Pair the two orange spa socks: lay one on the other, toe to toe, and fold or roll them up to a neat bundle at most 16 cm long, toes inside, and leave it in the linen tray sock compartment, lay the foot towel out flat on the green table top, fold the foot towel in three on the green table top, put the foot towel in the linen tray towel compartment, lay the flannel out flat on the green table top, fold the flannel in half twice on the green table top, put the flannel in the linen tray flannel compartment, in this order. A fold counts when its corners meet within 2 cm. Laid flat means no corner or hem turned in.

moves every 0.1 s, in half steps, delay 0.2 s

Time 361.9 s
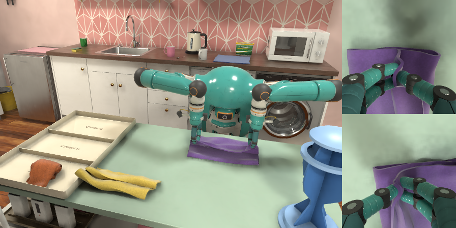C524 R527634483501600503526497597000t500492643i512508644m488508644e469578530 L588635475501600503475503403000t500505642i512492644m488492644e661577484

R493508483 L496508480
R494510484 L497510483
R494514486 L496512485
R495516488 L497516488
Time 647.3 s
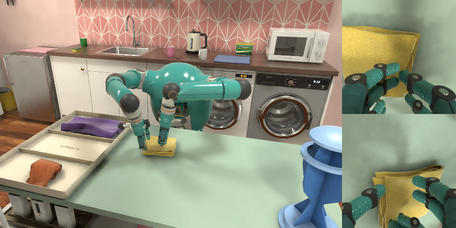C524 R473636482517593533499466594038t500472646i512527646m488527646e434585532 L492635481485599503494502400001t500510645i512491646m488492646e573580497

R495490506484502506500 L504492500499500493500t500510500i500490500m500490500
R497492505489502504500 L503494499t500508500i500492500m500492500
R499496502494502504500 Li500493500m500493500
hold
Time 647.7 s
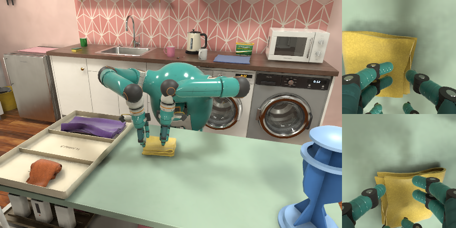C524 R472633483512597519503481598038t500472646i512527646m488527646e426578536 L494632480491600503494502400020t500519646i512482647m488482647e571579498

R500500500
hold
Rt500499500
R500496500 L500496500
R499492502 L500492500t500501500i500499500m500499500
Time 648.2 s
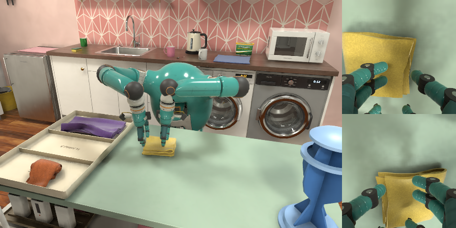C524 R472633483511598516504484599038t500472646i512527646m488527646e425577537 L494632480491600503494502400033t500526646i512476647m488475647e571578498

R501488503498500499500 L501486503
R501484503497502501500t500499500i500501500m500501500 L501482503498502499500i500499500m500499500
R501480503497502501500 L501480503i500499500
R502478505497502501500t500499500i500502500m500502500 L502478505t500501500i500498500m500498500
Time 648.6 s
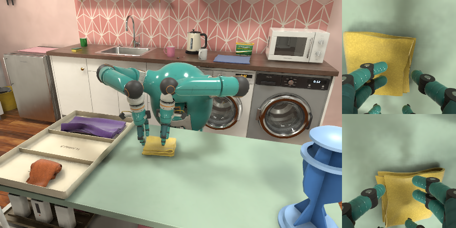C524 R472631484511598516504484599039t500471646i512527646m488527646e424576537 L494630480491600503494502400035t500527646i512475647m488475647e571578498

R503476508495502502500t500499500 L503476508498502499500e501480507
R504474511495502502500t500499500 L502474510t500502500i500498500m500498500
R505472513495502502500i500501500 L503474512498502499500
R505472513t500498500i500502500m500501500 L505474513498502499500t500502500i500498500m500498500
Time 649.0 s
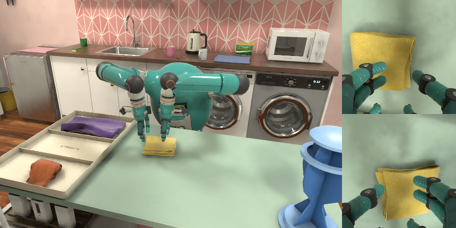C524 R472627485510599513506487599042t500470646i512529646m488529646e423573539 L494625481492600501493501400037t500527646i512473647m488473647e571575499

R506474516496502500500 L506474516498502499500
R508476520495502502500m500502500 L504476520497502501500t500502500i500498500m500498500
R510476525495504502500t500499500i500501500 L506478525496502500500
R511478528495504502500t500498500i500502500m500502500 L508480529t500502500i500498500m500498500
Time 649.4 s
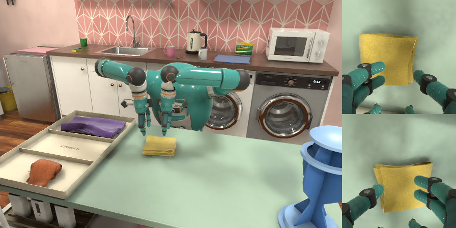C524 R473621488510599509507490599044t500469646i512530646m488530646e422569541 L495620484492600500491499400041t500529646i512471647m488471647e572572500

R510482529495502502500t500499500 L507484530498502499500
R510488529496502503500t500498500m500502500 L507488530498502499500t500502500i500498500m500498500
R512496530497502501500t500499500 L507496532498502499500
R512502530496502500500t500498500i500502500m500502500 L507504532498502499500t500502500i500498500m500498500
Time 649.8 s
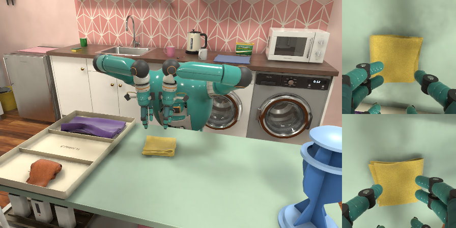C524 R475616493508600504510495599047t500467646i512532646m488532646e419565545 L496615490492600498490497401045t500531646i512470647m488470647e574569502

R511508532495502502500t500499500 L507510535498502499500
R513512533495502502500t500498500i500502500 L509512536498502499500t500502500i500498500m500498500
R511516532495504502500 L507516530498502499500
R508518529t500498500i500502500m500502500 L506518525498502499500t500502500i500498500m500498500
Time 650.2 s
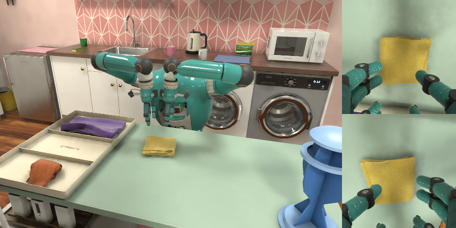C524 R478616500507600500511499599051t500466646i512533646m488533646e416563548 L498616497493600496488495401048t500533646i512468647m488468647e576568503

R506518521496502500500i500501500 L506522521498502499500
R502520514495502502500i500501500 L504524515t500502500i500498500m500498500
R501524512495502502500i500501500 L502526510500502500500
R502524510496502503500t500499500m500501500e498498504 L504526506498502499500t500502500i500498500m500498500e504502500
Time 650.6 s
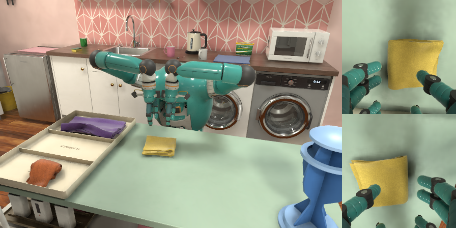C524 R480620506506600497513503599054t500464645i512535646m488535646e414562550 L499620503493600494487493401052t500535646i512466647m488466647e577568503

R502524505497502501500i500501500 L502524505498502499500
R502522505497502501500t500499500i500501500m500502500 L502522505497502501500
R501522503497502501500t500499500i500501500 L501522503
R500518500497502501500 L502518501i500499500m500499500
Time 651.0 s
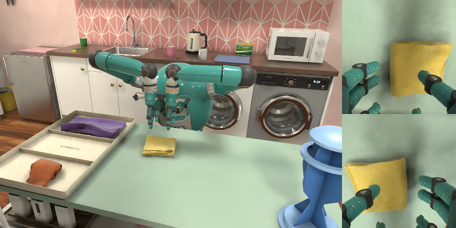C524 R480625508505600493515506599055t500463645i512535646m488535646e413562550 L500625505494600493486492401055t500537646i512464647m488464647e578569502

R500516500 L500516500500502500500
R500512500 L501512498
hold
R502502501 L500502500
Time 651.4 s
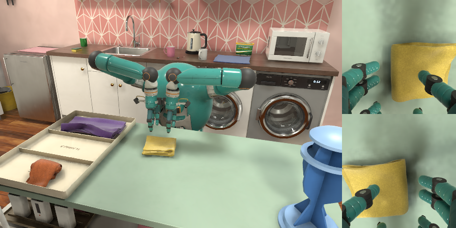C524 R480629508504600491516508598057t500463645i512536646m488537646e413563550 L500629505493599492485491402056t500537646i512464647m488464647e578571502

hold
R500500500
R500502500m500499500 L502500501
R505508498 L506506501
R510518498497500501500 L510516498498500499500
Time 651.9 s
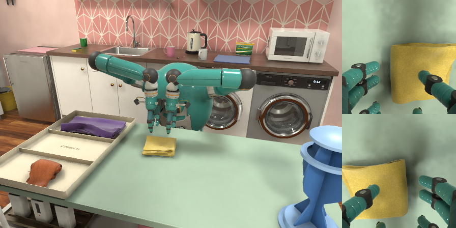C524 R480630508504600491516508598057t500463645i512536646m488537646e413564549 L500630505493599492484491402056t500537646i512464647m488464647e578571501

R508530497496500500500 L506530496496500500500
R501540498493500501500t500501500i500499500 L501538498495500502500i500501500m500501500
R498542499493500501500 L498542499493500501500
R497538501493500501500e502506496 L498540499493498501500t500499500
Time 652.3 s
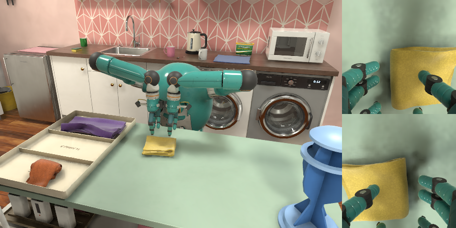C524 R482634508504599490516510598057t500463645i512536646m488536646e414565548 L501634505493599491484490402056t500537646i512464647m488464647e579573501

R498532499m500499500 L499534502
R498524499 L500526500497500501500
R501516498t500504500i500497500m500497500 L501516498i500501500m500501500
R501510498t500503500 L501510498t500496500i500504500m500504500
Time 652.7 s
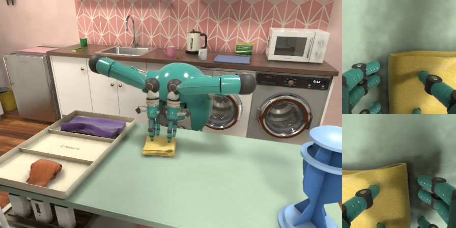C524 R481642508503599485516514598055t500463645i512535646m488536646e413567547 L501642505493599487485486402055t500537646i512464647m488464647e578576500

R500506496497502501500t500505499i500496500m500496500 L500506496498500499500t500493499i500505499m500505499
R500506496496500500500t500513498i500491499m500491499 L499504493497500501500t500497500i500503500m500503500
R500504496496500500500t500504500i500495500m500496500 L499504493497500501500t500495500i500505500m500505500e501494503
R498504495496500503500t500503501i500496501m500496501 L501504494496500500500t500496500i500502500m500503500
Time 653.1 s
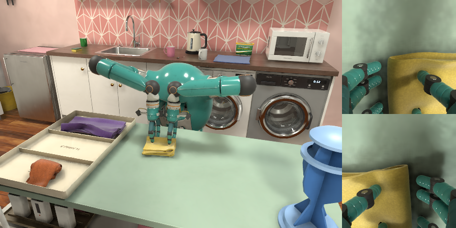C524 R481644507503599484517516597050t500466645i512533646m488533646e414568546 L501644504492599485485484403050t500534646i512467647m488467647e578577499

R498504495495500502500t500503501i500497501m500496501 L500502491493500501500t500488497i500509498m500509498
R497504492495500502500i500496500 L500502491493498501500t500478493i500517496m500516496
R497504492495500502500t500504500i500495500m500495500 L499504493495498502500t500474490i500521494m500521494
R497504492496500500500t500504499i500496499m500496499 L498502495495500502500t500479492i500518495m500518495
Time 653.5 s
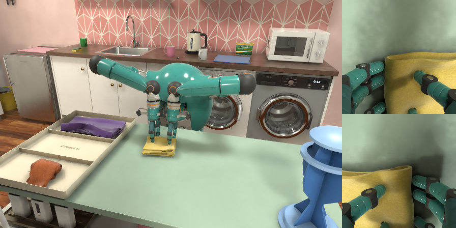C524 R481644506502598480516520597037t500473645i512527647m488527647e414568547 L501644503492598481485480403039t500528645i512471646m488472646e578576500

Rt500514496i500489497m500488497 Lt500486495i500512497m500513496
Rt500522491i500482494m500482493 Lt500492499i500508499m500508499
R500502500500502500500t500519493i500485495m500485495 Lt500496501i500505500m500505500
Rt500512496i500491498m500491497 L501502498t500499501i500503500m500504500
